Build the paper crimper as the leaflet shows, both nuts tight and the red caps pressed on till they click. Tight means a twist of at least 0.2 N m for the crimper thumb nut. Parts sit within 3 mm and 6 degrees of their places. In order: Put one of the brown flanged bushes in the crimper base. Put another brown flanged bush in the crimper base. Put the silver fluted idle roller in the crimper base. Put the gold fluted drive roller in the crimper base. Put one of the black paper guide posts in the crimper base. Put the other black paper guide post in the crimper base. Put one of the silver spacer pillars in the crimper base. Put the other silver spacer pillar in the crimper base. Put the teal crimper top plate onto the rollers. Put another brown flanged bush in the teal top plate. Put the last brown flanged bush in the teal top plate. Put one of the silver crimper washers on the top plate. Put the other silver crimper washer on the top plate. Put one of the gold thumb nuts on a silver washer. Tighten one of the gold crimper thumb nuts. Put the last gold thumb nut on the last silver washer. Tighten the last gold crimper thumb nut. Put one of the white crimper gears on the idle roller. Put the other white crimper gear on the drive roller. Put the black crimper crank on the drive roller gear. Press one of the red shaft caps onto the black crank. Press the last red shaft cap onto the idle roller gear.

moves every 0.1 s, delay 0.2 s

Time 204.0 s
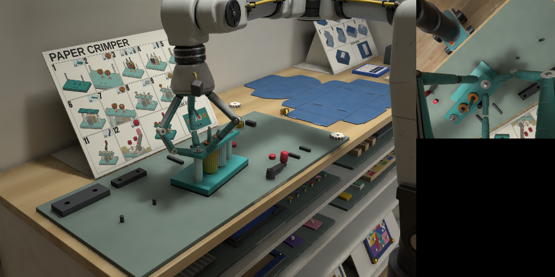C524 R494604458507599492408509537038t500477667i520512668m475514667e558531523

R501481499
R501471498m503498500
R501468498m505497499
R500471498m505497499
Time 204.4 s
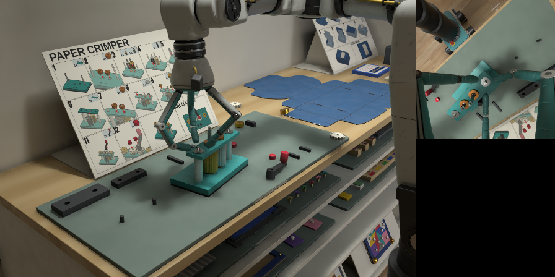C524 R494599458507599492408509537038t500477667i520512668m474515669e559529523

R499480498
hold
R500495498
hold
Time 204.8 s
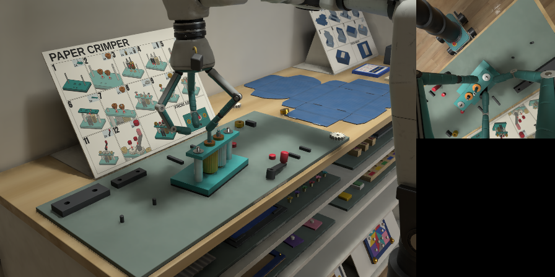C524 R494592458507599492408509537035t500477667i520512668m479512668e558525522

hold
R500499499
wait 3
R499499499
hold
hold
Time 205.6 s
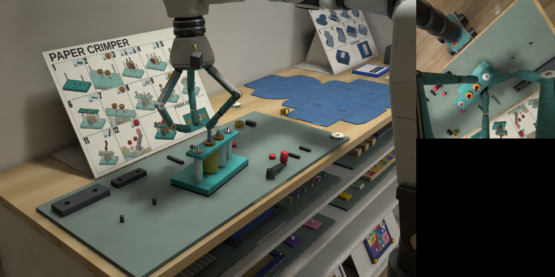C524 R494591458507599492408509537035t500477667i520512668m479512668e558525522

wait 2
Rt500491510i507504510m494504510
Rt500468526i526514526m475515526
Rt500444530i548527530m452527530
Rt500445520i553530519m447530519
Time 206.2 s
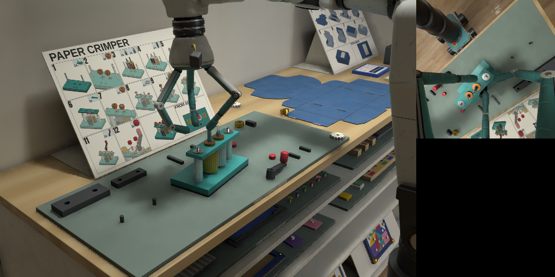C524 R494591458507599492408509537057t500464680i530518680m470518680e558525522

Rt500467507i535520506m465520506
Rt500483500i516509500m485509500
hold
hold
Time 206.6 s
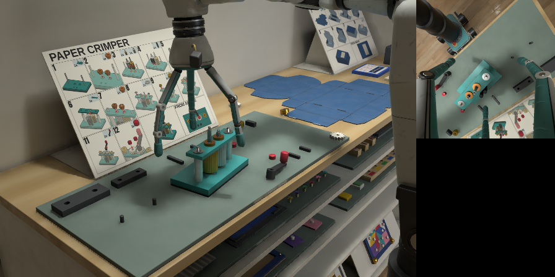C524 R494591458507599492408509537175t500408700i583548700m417548699e558525522

R502497504t500503500i497499500m503498500
R504495511t500509500i492496500m508496500
R509497525501501501500t500512500i490494500m510494500
R514502539502502501500t500511500i491494500m510494500
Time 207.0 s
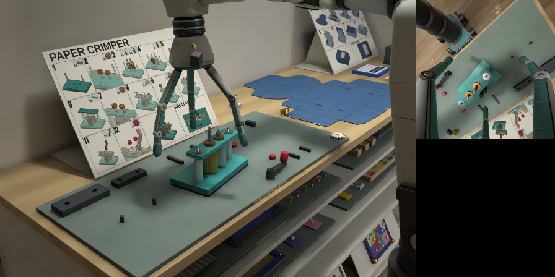C524 R494591459507599492408509537171t500409700i580546700m421546700e559525523

R519508550502503501500t500511500i491494500m510494500
R522511556502504501500t500511500i491495500m510494500e544506526
R523512558502504501500t500511500i491495500m510494500e547506525
R523512560502504501500t500511500i490495500m510494500e548507523
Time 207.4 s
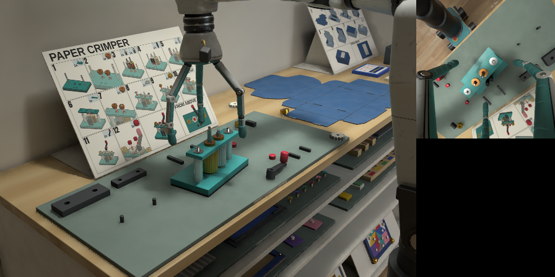C524 R499593474505600493409507540140t500424700i567539700m434538700e571526530

R522512561502503501500t500511500i490495500m510494500e547508520
R521512561502503501500t500511500i490495500m510494500e545508517
R519511561502504501500t500511500i490494500m510494500
R519510560503504501500t500511500i490494500m510494500
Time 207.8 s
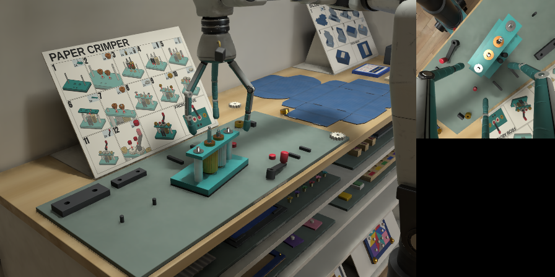C524 R507597495503600495410505544112t500438700i555532700m447531700e586528538

R519510560503504501500t500511500i490494500m510494500
R520511559503504501500t500511500i490494500m510494500
R519511560t500512500i490494500m510494500
R519511559502504500500t500512500i490494500m511494500e532505505
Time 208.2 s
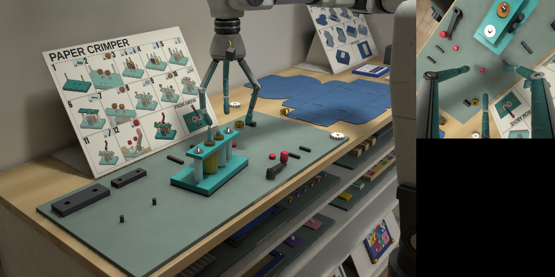C524 R513601515502600497412503548083t500453700i543525700m459523700e599531541

R518510555502503501500t500512500i490494500m511494500e527503503
R518510549503503501500t500512500i489494500m511494500
R514510537t500506500i490494500m505497500
R509511526502502500500t500504500i495497500m504498500
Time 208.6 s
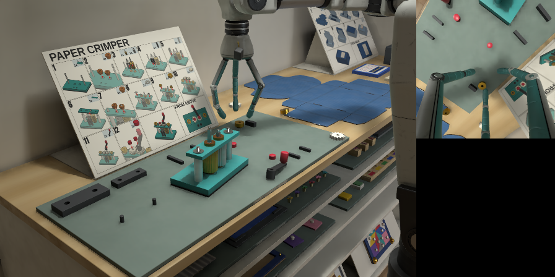C524 R519605534501600498414502551053t500468700i530518700m472516700e609532542

R504508514t500503499i497498499m503498499
Rt500502500i499499500m501499500
hold
hold
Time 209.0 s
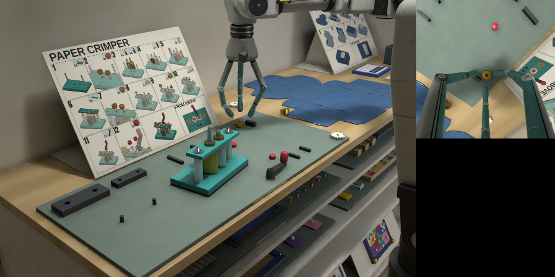C524 R521608541501600499415501552041t500473699i524514699m477513699e612534543

hold
hold
hold
R500498498
R500498497
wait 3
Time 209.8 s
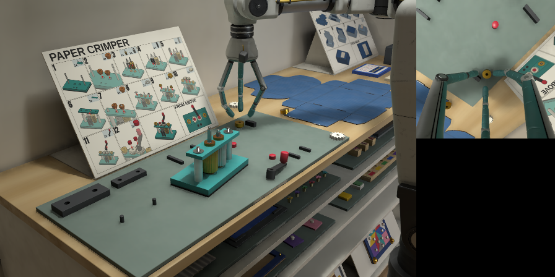C524 R521608541501600500415501553042t500473700i524514700m476513700e612534543

R499504499500496501500
R499509499500492501500
R499514499500492500500
R499516498500494500500
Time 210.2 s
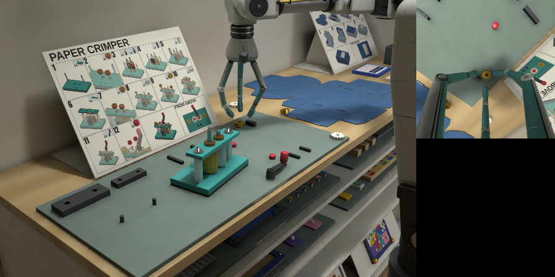C524 R521609541500600500413500549042t500473700i524514700m476513700e612534543

R498516498
R498515499
hold
hold
